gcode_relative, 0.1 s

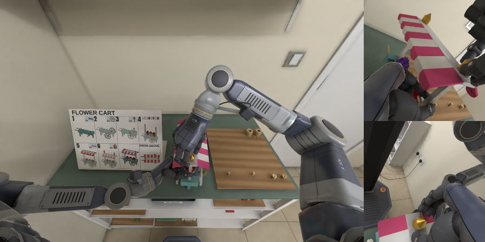R 344 -28 255, 0 0 -100, -73 68 0, 35, tips 15 22 124, 24 72 126, 6 72 125, -10 40 66, -21 39 60. L 346 -26 155, -8 -96 -26, -100 8 0, 0, tips 17 -34 124, 17 -55 126, 7 -45 63, -10 -43 56, -22 -42 51. Base. Head 0 41. Camera 118 0 604, 75 0 -66, 0 -100 0

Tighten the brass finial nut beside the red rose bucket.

T1 G91 G1 X0.0 Y0.1 Z-0.7 A0.2 B0.0 C3.8 S35.3
T2 G91 G1 X0.1 Y0.4 Z0.0 A0.0 B0.0 C0.0 S0.0
